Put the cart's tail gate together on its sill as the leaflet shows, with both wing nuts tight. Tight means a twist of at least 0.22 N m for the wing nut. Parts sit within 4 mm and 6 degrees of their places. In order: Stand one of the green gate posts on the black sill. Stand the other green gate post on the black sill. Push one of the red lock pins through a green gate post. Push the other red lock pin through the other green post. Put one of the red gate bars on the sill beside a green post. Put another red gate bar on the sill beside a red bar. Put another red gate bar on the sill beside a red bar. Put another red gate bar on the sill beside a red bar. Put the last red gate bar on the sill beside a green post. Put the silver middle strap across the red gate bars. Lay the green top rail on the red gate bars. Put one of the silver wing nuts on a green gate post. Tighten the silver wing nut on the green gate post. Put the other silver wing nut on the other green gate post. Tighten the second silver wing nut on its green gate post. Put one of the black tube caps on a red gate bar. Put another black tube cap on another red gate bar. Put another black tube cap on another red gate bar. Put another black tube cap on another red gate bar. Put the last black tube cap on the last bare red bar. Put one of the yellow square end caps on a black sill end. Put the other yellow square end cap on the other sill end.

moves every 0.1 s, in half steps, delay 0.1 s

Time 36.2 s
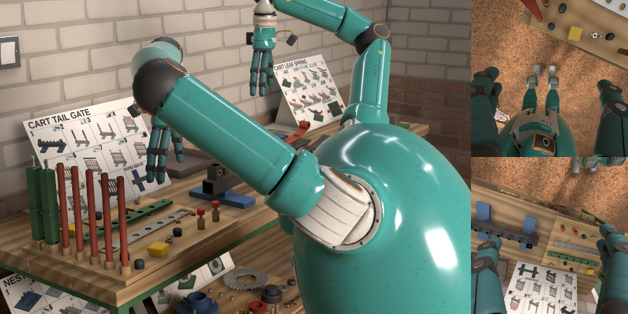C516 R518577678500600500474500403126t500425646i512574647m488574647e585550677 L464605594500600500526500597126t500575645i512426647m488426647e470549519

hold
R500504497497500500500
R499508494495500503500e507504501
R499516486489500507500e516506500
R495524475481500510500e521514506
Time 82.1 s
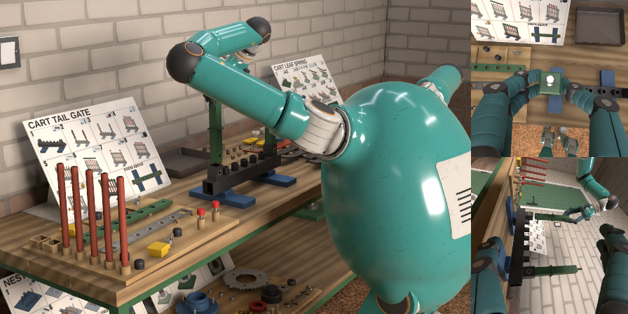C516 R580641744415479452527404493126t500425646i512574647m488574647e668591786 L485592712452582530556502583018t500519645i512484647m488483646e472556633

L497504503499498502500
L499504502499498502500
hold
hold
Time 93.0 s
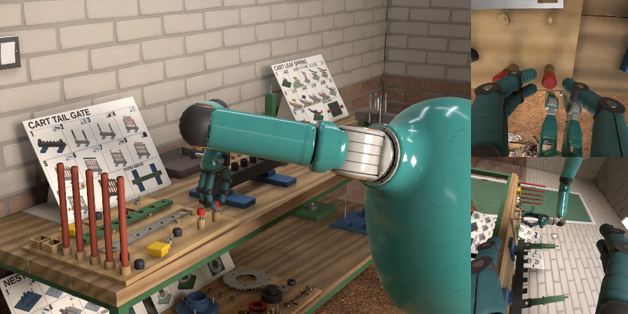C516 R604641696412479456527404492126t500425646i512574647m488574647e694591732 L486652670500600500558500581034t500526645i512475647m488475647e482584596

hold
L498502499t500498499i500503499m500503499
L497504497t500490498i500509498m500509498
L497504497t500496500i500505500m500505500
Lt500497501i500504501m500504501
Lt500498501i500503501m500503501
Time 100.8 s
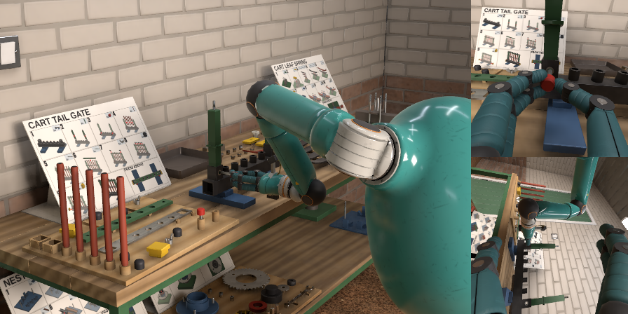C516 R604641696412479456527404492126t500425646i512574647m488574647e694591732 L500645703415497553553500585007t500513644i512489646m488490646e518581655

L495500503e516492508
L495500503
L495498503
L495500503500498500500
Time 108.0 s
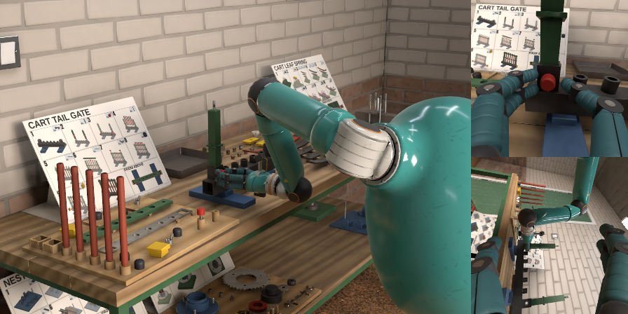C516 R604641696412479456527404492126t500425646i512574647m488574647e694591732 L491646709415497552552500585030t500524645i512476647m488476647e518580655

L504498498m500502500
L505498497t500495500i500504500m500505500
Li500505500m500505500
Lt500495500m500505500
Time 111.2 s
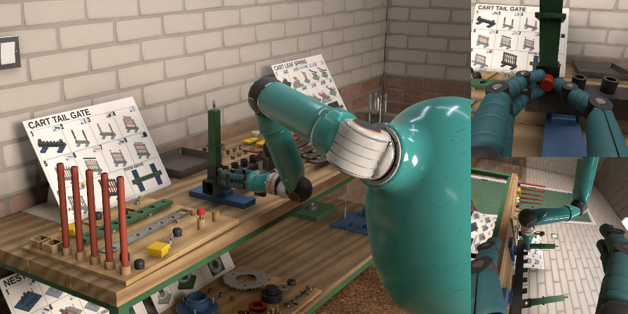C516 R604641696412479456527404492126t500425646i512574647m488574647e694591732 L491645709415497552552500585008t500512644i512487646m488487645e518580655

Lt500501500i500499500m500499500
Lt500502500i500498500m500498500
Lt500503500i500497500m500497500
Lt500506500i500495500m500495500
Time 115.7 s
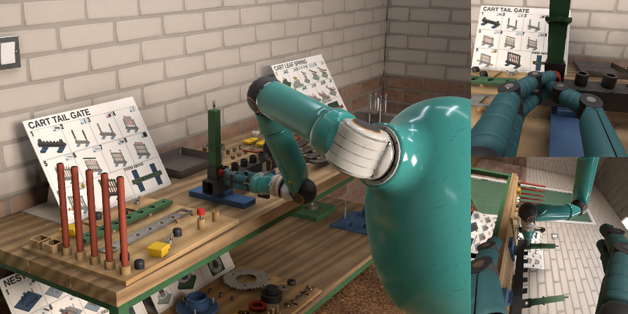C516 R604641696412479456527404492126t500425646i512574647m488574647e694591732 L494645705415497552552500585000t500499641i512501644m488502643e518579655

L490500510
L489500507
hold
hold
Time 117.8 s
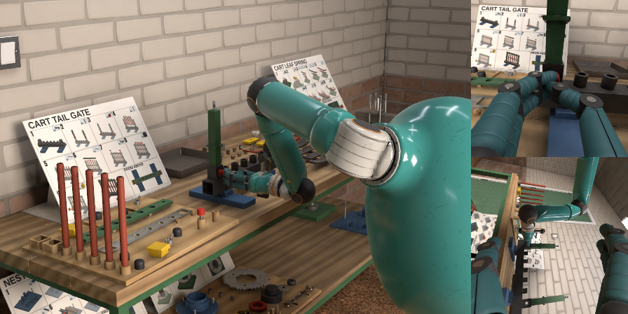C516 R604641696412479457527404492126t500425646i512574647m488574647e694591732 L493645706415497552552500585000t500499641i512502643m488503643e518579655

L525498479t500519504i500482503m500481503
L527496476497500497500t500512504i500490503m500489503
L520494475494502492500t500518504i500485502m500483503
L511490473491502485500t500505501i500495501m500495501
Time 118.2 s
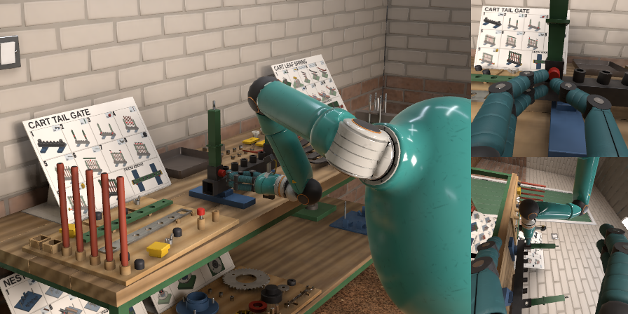C516 R604641696412479456527404492126t500425646i512574647m488574647e694591732 L498645702415499552552500585007t500512644i512488646m488489646e519579655

L501486470488502480500t500510500i500490500m500491500
L495482468483502476500t500503500i500496500m500497500
L491478470481502472500t500507500i500493500m500493500
L489476473480502471500t500504500i500496500m500496500
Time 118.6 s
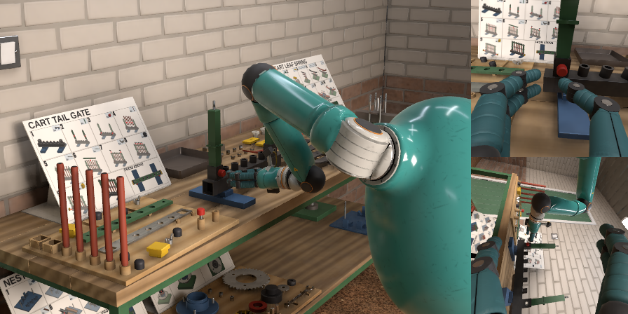C516 R604641696412479457527404492126t500425646i512574647m488574647e694591732 L499642695417515553554501584024t500521645i512480647m488480646e514569648

L489480473480504471500t500506500i500495500m500494500
L487482471480504471500e461446414
L486482470480502471500t500504500i500496500m500496500e453460402
L486482470480502471500e450476397
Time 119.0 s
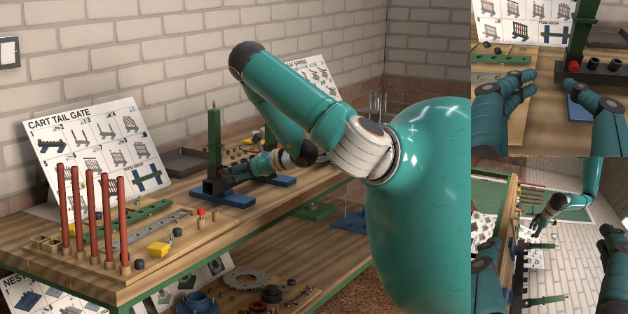C516 R604641696412479456527404492126t500425646i512574647m488574647e694591732 L496638689424541551556501583035t500527645i512475647m488475647e506554632

L487484471480502471500e454488398
L483484473481502472500e463494403
L480496471480502471500e467508411
L477488471481502472500e474506415
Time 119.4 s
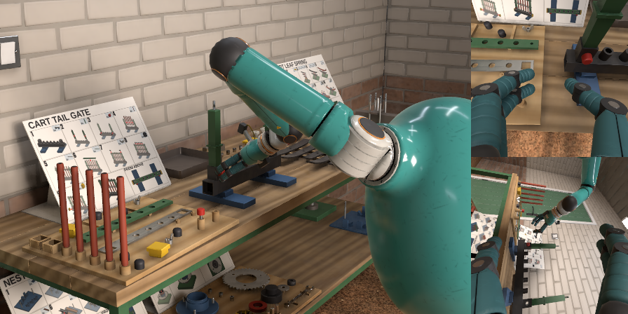C516 R604642696412479457527404492126t500425646i512574647m488574647e694591732 L494636682436563544557501582040t500529645i512472647m488472647e496552610

L474496469480500471500
L472502467480500471500t500499500i500501500m500501500
L473500470479500472500m500501500
L473502470479500472500m500501500
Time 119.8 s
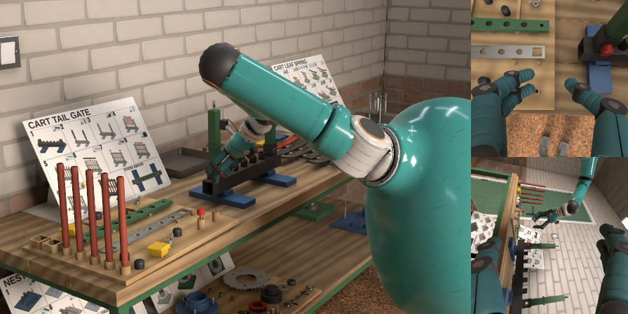C516 R604641696412479456527404492126t500425646i512574647m488574647e694591732 L489635675453581534558500582040t500529645i512472647m488472647e492553594

L471502469480500471500m500499500
L471502466480500471500m500499500
L469502465479500472500
L471502466479500472500t500499500i500501500m500501500
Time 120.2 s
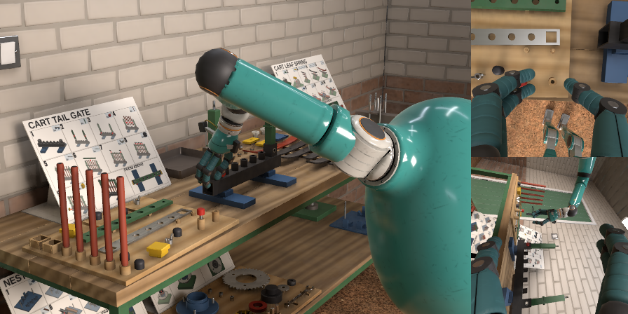C516 R604641696412479457527404492126t500425646i512574647m488574647e694591732 L483636668472594520558500582038t500528645i512473647m488473647e491555587

L473504470479500472500m500501500e495506503
L476506475482502475500
L481514479485502480500
L487526481489500486500t500499500i500501500
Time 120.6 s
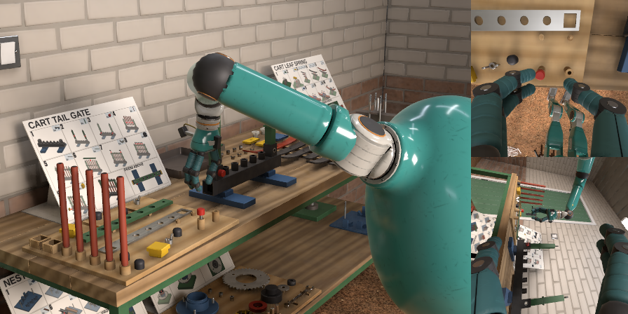C516 R604641696412479456527404492126t500425646i512574647m488574647e694590732 L477636661492599506558500581037t500528645i512474647m488473647e490556586

L493528489494500492500m500501500
L497536495497500495500
L498534499
L497530500
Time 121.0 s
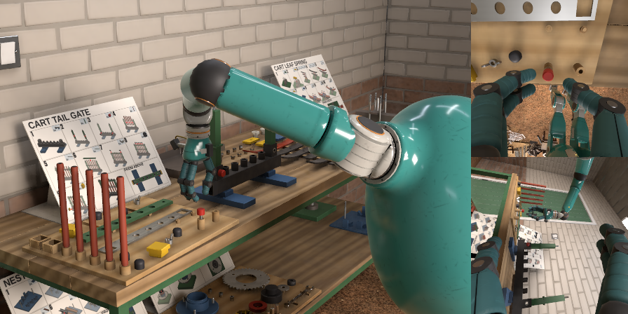C516 R604641696412479456527404492126t500425646i512574647m488574647e694590733 L476643658500600500558500581036t500527645i512474647m488474647e488560588

L500522500
L500516500
hold
hold
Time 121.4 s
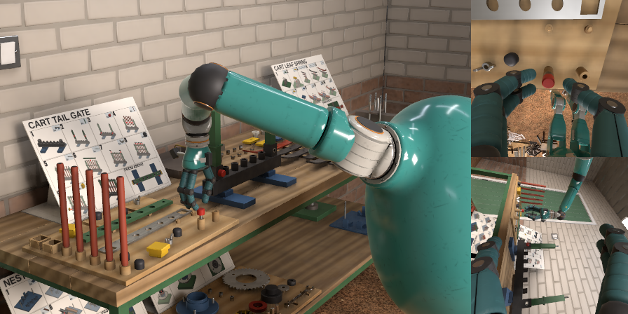C516 R604641696412479456527404492126t500425646i512574647m488574647e694590733 L476648658500600500558500581035t500527645i512474647m488474647e487562589

hold
L503504500m500501500
L504506498m500501500
L505508497t500495499i500504499m500504499
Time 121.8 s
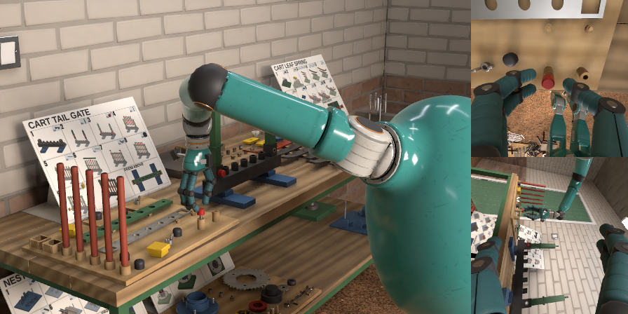C516 R604641696412479456527404492126t500425646i512574647m488574647e694590733 L476649658500600500558500581035t500527645i512474647m488474647e487562590

L505508497t500498500i500502500m500502500
L505510497t500493498i500505499m500505499
L504510498t500501500i500499500m500499500
L503508500t500501501i500500501m500500501
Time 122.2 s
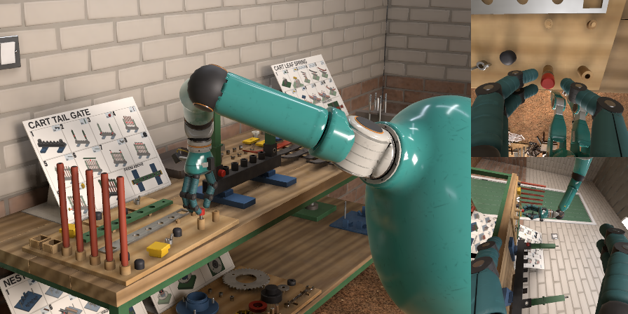C516 R604641696412479456527404492126t500425646i512574647m488574647e694590733 L477651657500600500558500581027t500522644i512478646m488478646e487563589

Li500499501m500499501
L500502500
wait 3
Lt500497499i500503499m500502499
L498500499t500492497i500506498m500506498
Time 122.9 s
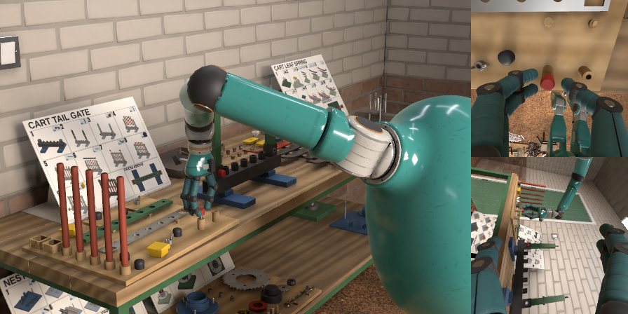C516 R604641696412479456527404492126t500425646i512574647m488574647e694590733 L477652657500600500558500581030t500525646i512477647m488477647e487563590

Lt500495500i500506500m500505500
Lt500497501
Lt500498501i500503501m500503501
Lt500496500i500505500m500504500
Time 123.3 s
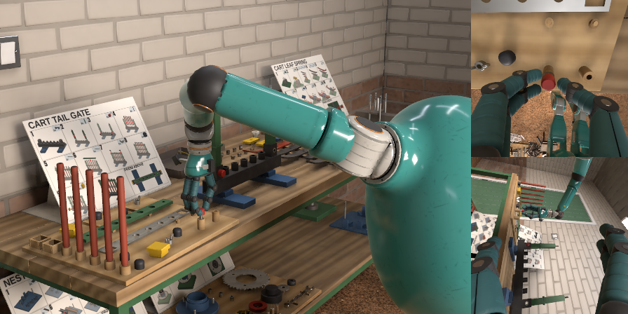C516 R604641696412479456527404492126t500425646i512574647m488574647e694590733 L477652657500600500558500581020t500519645i512482647m488482647e487563589

Lt500495500i500505500m500505500
Lt500495500i500505500m500505500
Lt500501500i500505500m500502500
Lt500492497i500506498m500506498
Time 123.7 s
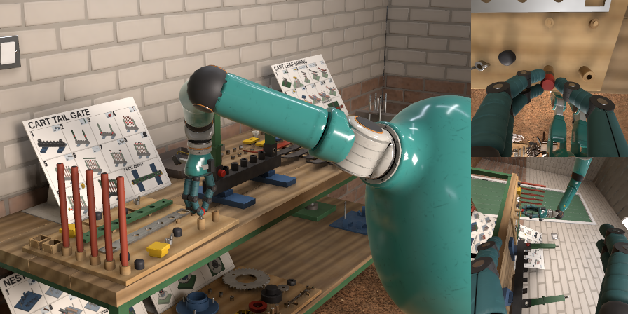C516 R604641696412479456527404492126t500425646i512574647m488574647e694590733 L477652657500600500558500581012t500515646i512487647m488485647e487563589

Lt500480490i500515493m500515493
Lt500471484i500520490m500521490
Lt500478489i500515493m500518492
Lt500478489i500516493m500519492
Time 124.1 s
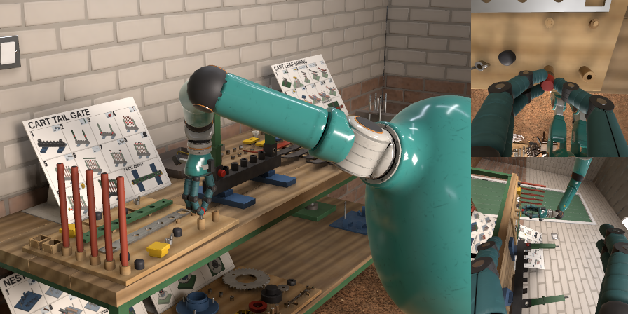C516 R604641696412479456527404492126t500425646i512574647m488574647e694590733 L477652657500600500558500581008t500513644i512490646m488486646e487563589

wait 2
L500496500
L500492500
L500488500
L500484500e506488502
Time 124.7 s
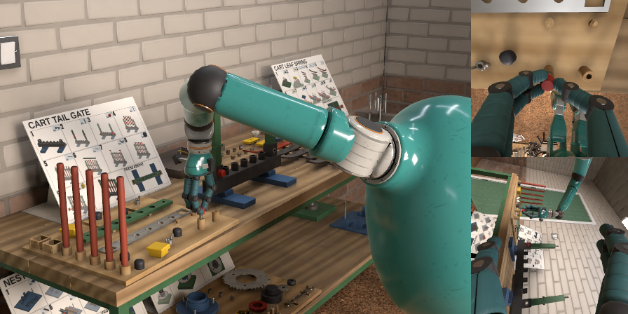C516 R604641696412479456527404492126t500425646i512574647m488574647e694590733 L477651657500600500558500581008t500513644i512490646m488486646e487563589

L500476500
L502472501
L502466501
L503470500499500502500
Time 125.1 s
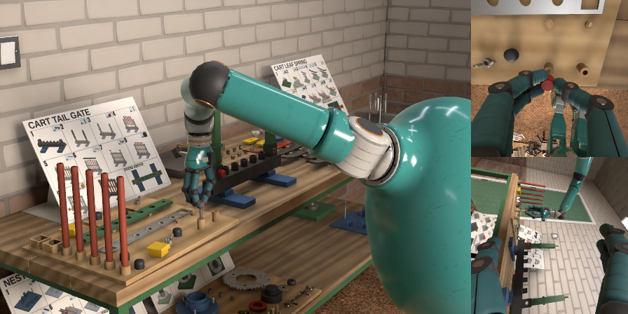C516 R604641696412479457527404492126t500425646i512574647m488574647e694591732 L477646657500600500558500581008t500513644i512490646m488486646e488560588

L508470506502500504500
L515472517506500508500
L527476530511500514500
L538482539514500521500
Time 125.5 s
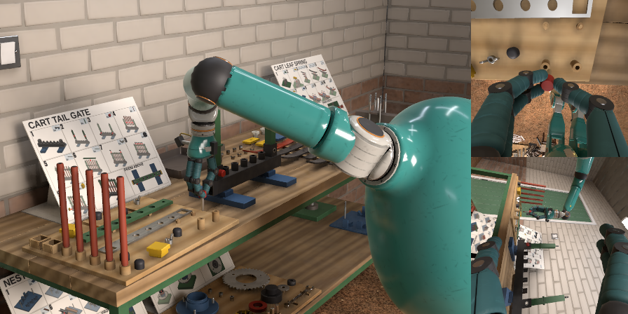C516 R604641696412479456527404492126t500425646i512574647m488574647e694591732 L479639659497600503558500581008t500513644i512490646m488486646e489558587

L546488551517500527500
L552494560520500526500e518470541
L555496565521500528500
L554496567521500528500
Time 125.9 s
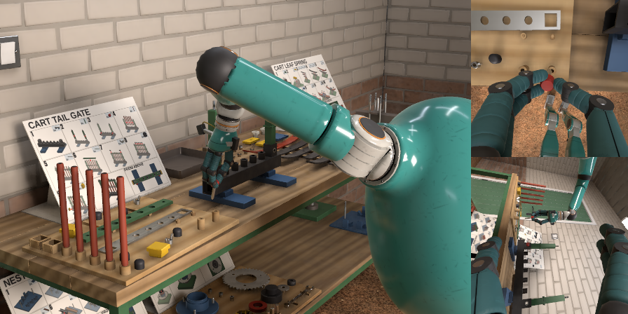C516 R604641696412479456527404492126t500425646i512574647m488574647e694591732 L488637670478597515558501581008t500513644i512490646m488486646e492553592

L553498564521500528500
L552500560522500530500
L552496560522500530500e540482584
L552494560521500528500t500479490i500515493m500520491
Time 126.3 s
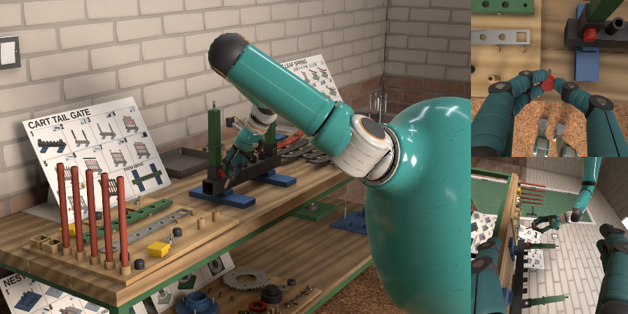C516 R604641696412479456527404492126t500425646i512574647m488574647e694591732 L499636685458586529558501581008t500513644i512490646m488486646e498548608

L552496560521500528500
L550502559520498526500
L551504564520498526500e562514595
L551508564520500526500
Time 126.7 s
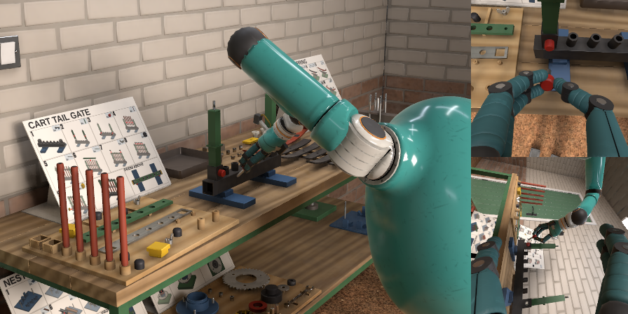C516 R604641696412479456527404492126t500425646i512574647m488574647e694591732 L510635698441570541558501582008t500513645i512490646m488486646e508548628

L551512567518500525500
L552510573517498524500e577538586
L549518576517498524500
L548516578517500524500
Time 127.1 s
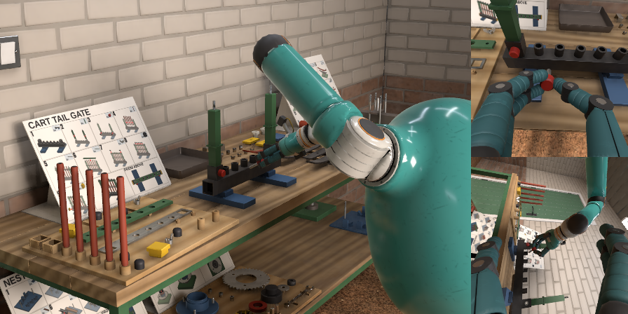C516 R604641696412479456527404492126t500425646i512574647m488574647e694591732 L520637713429551549557501582008t500513645i512490646m488486646e524554648

L549514576517500524500t500478489i500516493m500522490
L550512572517500524500t500475486i500518491m500524488
L547512572516500521500t500472484i500520490m500526487
L544514572516498521500t500471483i500521489m500527486e582572536
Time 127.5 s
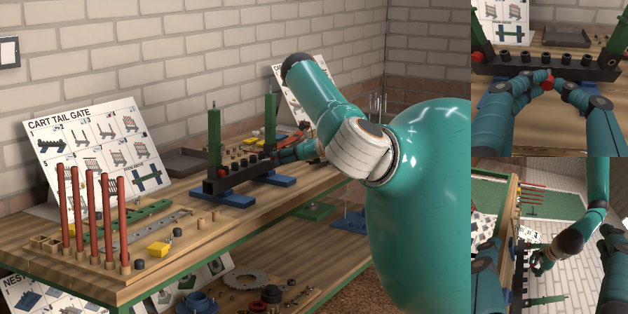C516 R604641696412479456527404492126t500425646i512574647m488574647e694591732 L531639730421531553556501583007t500513644i512490646m488486646e541567662

L541516570515498523500
L541516567514500521500
L537522559512502517500
L533510555511502514500e541584507
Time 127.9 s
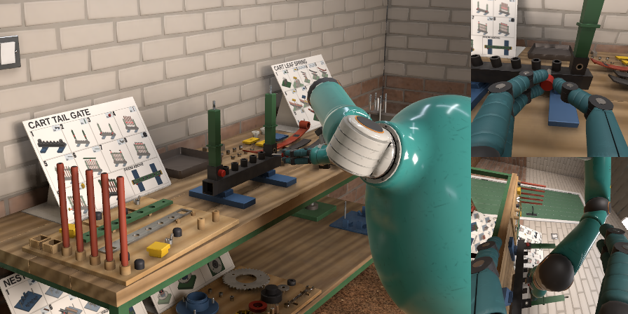C516 R604641696412479457527404492126t500425646i512574647m488574647e694591733 L540642746417513554554500584007t500512644i512490646m488486646e558585668

L521512548507502511500
L510512539504502508500
L502502533505502507500e518554494
L498506522
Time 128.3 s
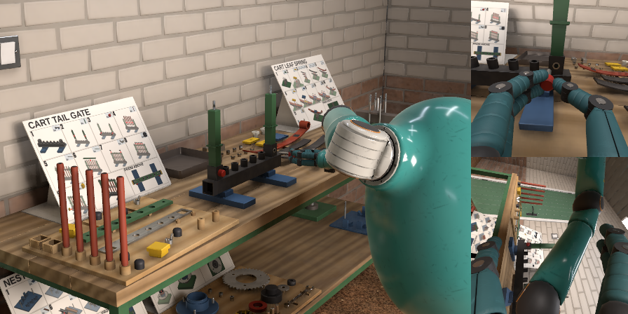C516 R604641696412479457527404492126t500425646i512574647m488574647e694591732 L545644756416502555555500584007t500512644i512490646m488486646e566601669

L493504512
L494500508t500477487i500517492m500524488
Lt500480490i500514494m500521490
hold
